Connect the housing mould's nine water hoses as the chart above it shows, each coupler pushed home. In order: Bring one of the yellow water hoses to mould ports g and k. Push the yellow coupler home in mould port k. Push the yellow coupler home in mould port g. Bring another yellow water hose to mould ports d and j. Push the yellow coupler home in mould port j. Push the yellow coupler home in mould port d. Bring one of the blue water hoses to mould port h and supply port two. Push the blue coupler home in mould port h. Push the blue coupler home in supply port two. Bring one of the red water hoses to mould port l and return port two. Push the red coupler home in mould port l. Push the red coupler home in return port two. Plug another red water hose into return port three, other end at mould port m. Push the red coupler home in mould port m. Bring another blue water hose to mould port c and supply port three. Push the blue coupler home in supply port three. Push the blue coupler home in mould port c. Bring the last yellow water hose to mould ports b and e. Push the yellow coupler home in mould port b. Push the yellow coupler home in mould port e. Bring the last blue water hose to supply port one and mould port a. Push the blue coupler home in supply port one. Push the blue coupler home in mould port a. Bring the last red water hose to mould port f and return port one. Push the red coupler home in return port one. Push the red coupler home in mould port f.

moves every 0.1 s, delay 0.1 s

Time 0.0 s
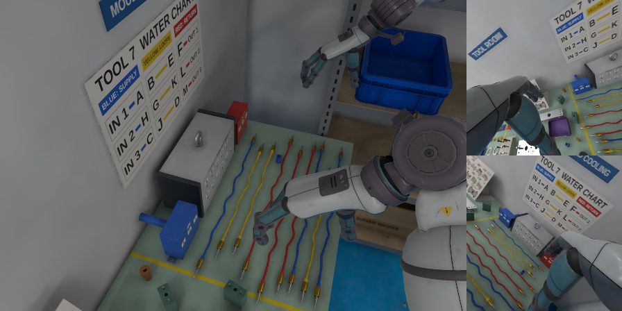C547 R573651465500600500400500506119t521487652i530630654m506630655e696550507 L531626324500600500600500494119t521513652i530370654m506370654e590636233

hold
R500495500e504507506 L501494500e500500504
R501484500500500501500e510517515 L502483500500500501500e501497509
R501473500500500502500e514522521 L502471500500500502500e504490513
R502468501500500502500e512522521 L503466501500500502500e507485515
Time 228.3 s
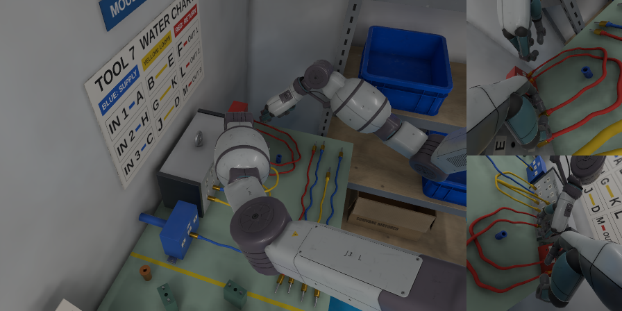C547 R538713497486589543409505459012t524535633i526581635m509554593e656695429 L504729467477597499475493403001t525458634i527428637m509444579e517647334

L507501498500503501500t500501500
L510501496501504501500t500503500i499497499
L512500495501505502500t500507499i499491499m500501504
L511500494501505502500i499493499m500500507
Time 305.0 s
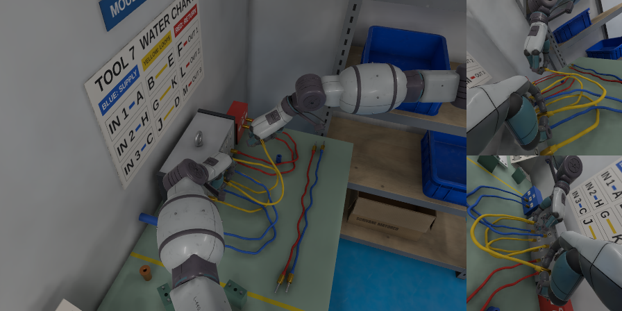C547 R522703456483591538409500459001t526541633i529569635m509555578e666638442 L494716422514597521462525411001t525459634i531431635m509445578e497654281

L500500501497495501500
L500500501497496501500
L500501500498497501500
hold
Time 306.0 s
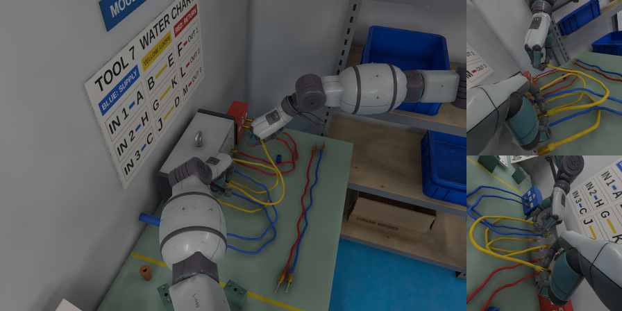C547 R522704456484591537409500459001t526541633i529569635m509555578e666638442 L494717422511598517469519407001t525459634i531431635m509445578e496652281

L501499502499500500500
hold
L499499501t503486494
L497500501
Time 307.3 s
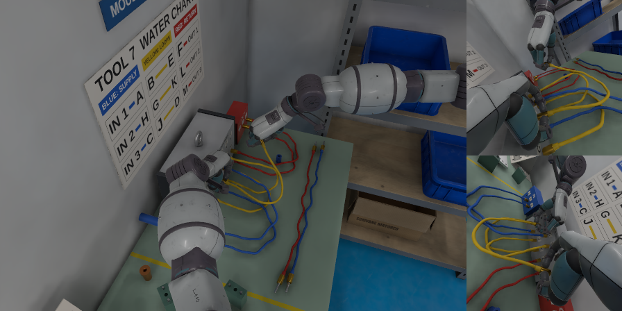C547 R522704456484591537409500459001t526541633i529569635m509555578e666638442 L492716423511598516469519407001t526459634i531431635m509445578e496651283

hold
hold
hold
hold
L499498501500498504500
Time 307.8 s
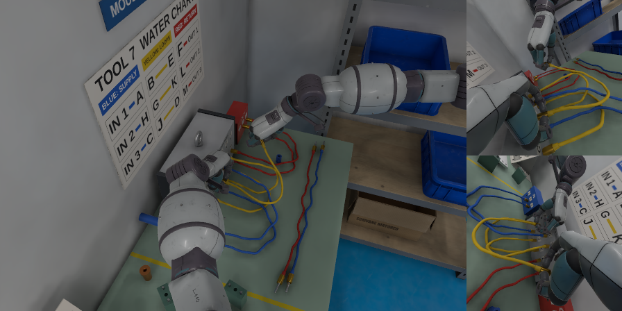C547 R522704456484591537409500459001t526541633i529569635m509555578e666638442 L492716423511598516469519407001t526459634i531431635m509445578e496651283

L498497503500496509500
L497495503499496512500
L498494504499496512500
L497494504499495511500
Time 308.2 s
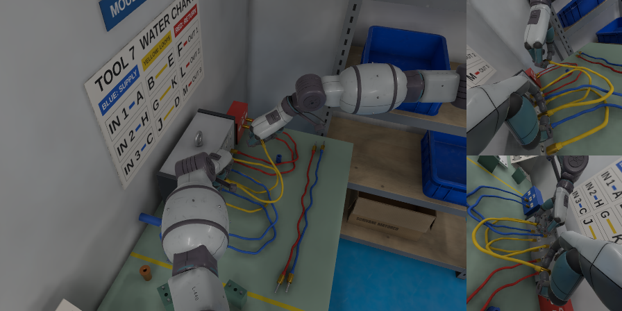C547 R523703456483591538409500459001t526541634i529569635m509555578e666638442 L491715424498599515471514405001t527459634i531431635m509445578e494649282

L497495504500496511500
L497497502500497507500
L498498501
R500500500
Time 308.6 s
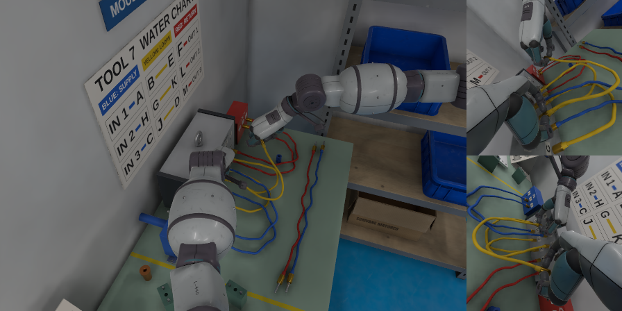C547 R523703456483591537409500459001t526541634i529569635m509555578e666638442 L490714425486598514475511404001t528459634i531431635m509445578e492645282

hold
hold
hold
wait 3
L499499500500500501500t501489495i499512492
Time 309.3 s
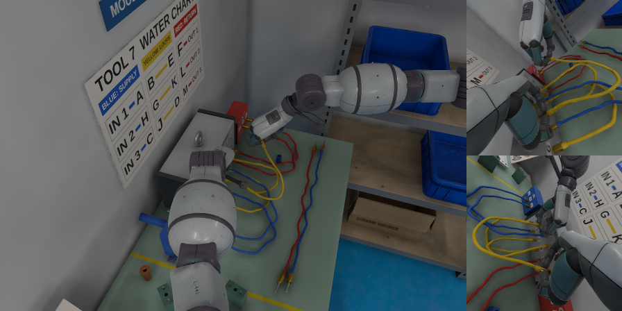C547 R523703456483591538409500459001t526541634i529569635m509555578e666638442 L490714425486598514475511404001t528460634i531431635m509445578e492645282

L500500500500501501500t500496498i499505497e498496501
L501500499500501501500t501500500i501500500
L502501498500501502500t501500500i502499500
L507502497501502503500t500501500
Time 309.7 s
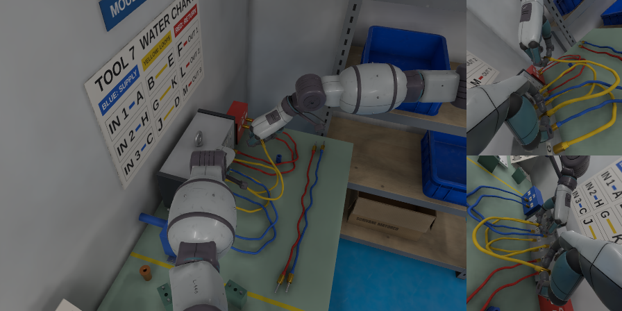C547 R522703457483591538409500459001t526541634i529569635m509555578e666638442 L490713425485598515474510404002t528461634i530431635m509445578e492644282

L511502496501503504500i500498500
L513502495501503504500t500503500i500497500
L511500496502503504500t500507500i500491500m500501504
L507500497t498505499i498492500m500502508
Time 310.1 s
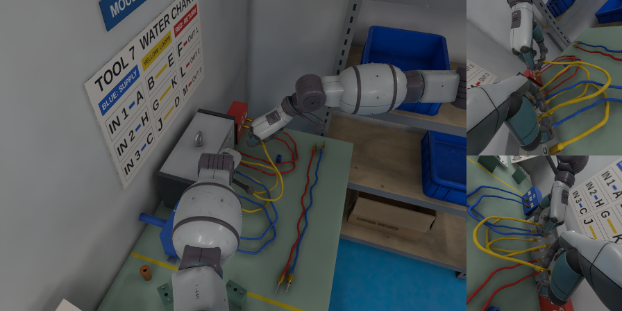C547 R523704456484591537409500459001t526541634i529569635m509555578e666638442 L494714424480597517470510405006t528463634i531428635m509445578e491645279

L502500498500501501500t497501499m500501511
Lt497497499i496498500
Rt503513494 Lt498498500i497502500m500499507
L500500501t499496500i498505500
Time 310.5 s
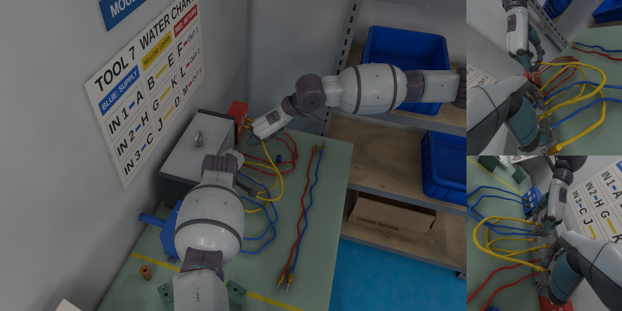C547 R522704456484591537409500459001t526541634i529569635m509555578e666638442 L495714423479596518468510406011t525465633i528421635m509446590e491645278

Lt500495500
Li500505500
Lt500497500i501505500
Lt500497500i501505500
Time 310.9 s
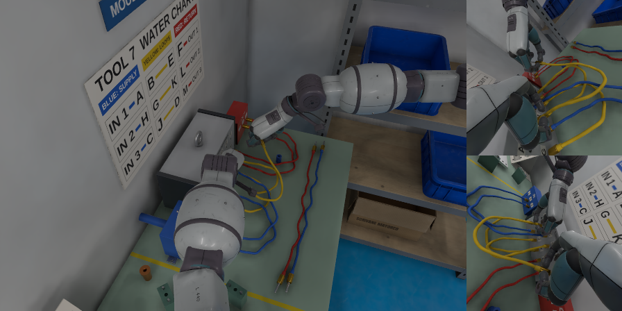C547 R523704456484591537409500459001t527541633i529569635m509555578e666638442 L495714423479596518468510406004t524460633i527426636m509446593e491645278

Lt500497500i501505500
Lt500501500i501505500
Lt500500499i500500499
Lt500497498i500502498m500500499
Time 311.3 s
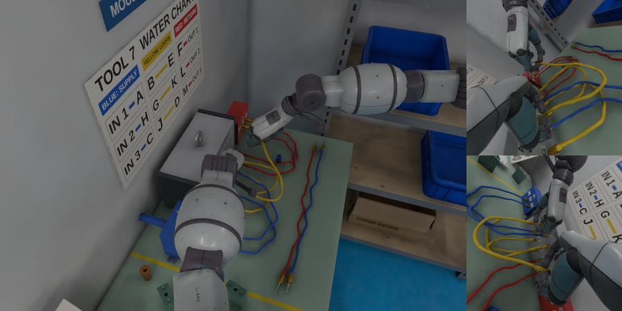C547 R523704456484591537409500459001t527541633i529569635m509555578e666638442 L495714423479596518468510406000t524459634i528432636m509446593e491645278

Lt501491497i501506497m500501496
Lt501489496i501509496
Lm500500496
Lt501488495i502510495m500500496
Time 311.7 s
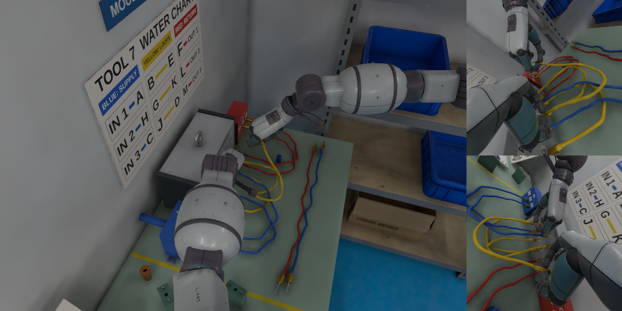C547 R523703456484591537409500459001t527541633i529569635m509555578e666638442 L495714423479596518468510406000t524458634i527432635m509446589e491645278

L498501501m500500496
L495501502m500500496
L492501503m500500496
L488500504
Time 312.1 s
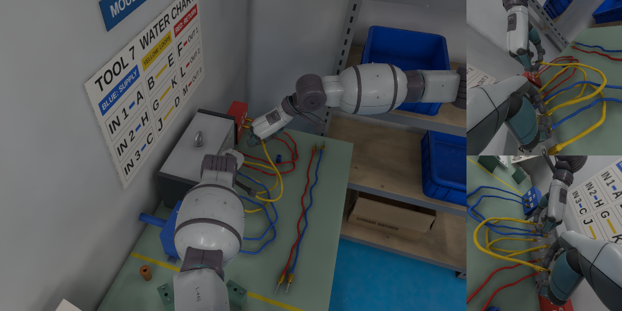C547 R523703456484591538409500459001t527541633i529569635m509555578e666638442 L495714423479596518468510406000t525458634i528433636m509446584e491645279

L485500505m500500496
L484500505
L484501505
L482502505i501509495m500498498
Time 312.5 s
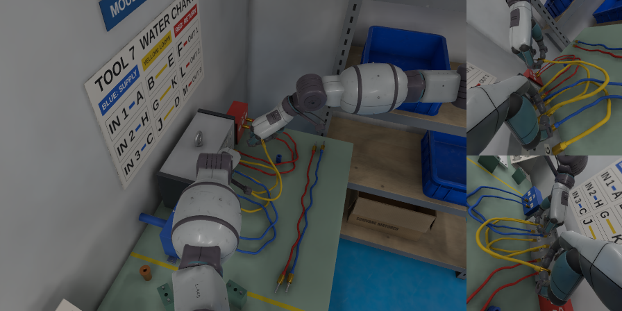C547 R523703456483591538409500459001t527541633i529569635m509555578e666638442 L492714425479596518468510406000t528458634i528433635m509446580e492644280

L482503505
L485503503
L487502502
hold
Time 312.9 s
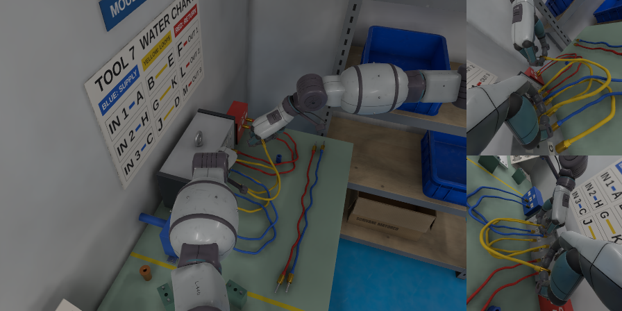C547 R523703456483591538409500459001t528541633i529569635m509555578e666638442 L490714426479596518467510406000t528458634i528433635m509444578e492644281

hold
hold
hold
hold
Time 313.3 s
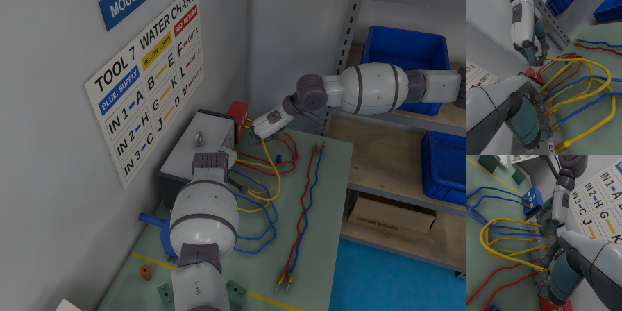C547 R523703456483591538409500459001t528541633i529569635m509555578e666638442 L490714426479596518467510406000t528458634i528433635m509444578e492644281

hold
hold
hold
hold
hold
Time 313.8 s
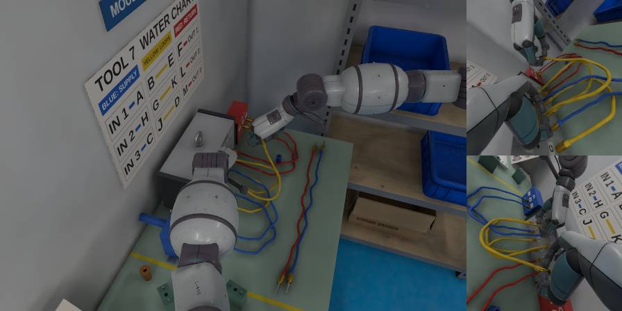C547 R523703456483591538409500459001t528541633i529569635m509555578e666638442 L490714426479596518467510406000t528458634i528433635m509444578e492644281

hold
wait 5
Rt501513495
hold
hold
